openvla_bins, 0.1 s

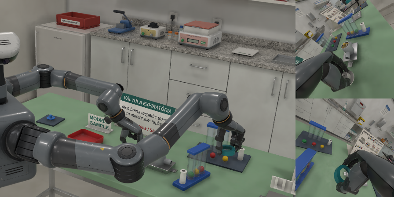R 280 177 1495, -6 93 35, 83 -15 54, 50, tips 16 12 124, 26 79 125, 6 78 125, -14 42 57. L -69 204 1744, -7 94 34, -99 -3 -11, 16, tips 17 -30 123, 25 -62 125, 6 -64 124, -13 -42 57. Base. Camera 859, 7 -93 -35

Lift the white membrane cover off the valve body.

128 128 128 128 128 128 93 128 128 128 128 128 128 128 128 128 128 128 128 127 133 130 128 128 128 5 128 128 128 128 128 128 128 128 128 128 128 128 128 128 128
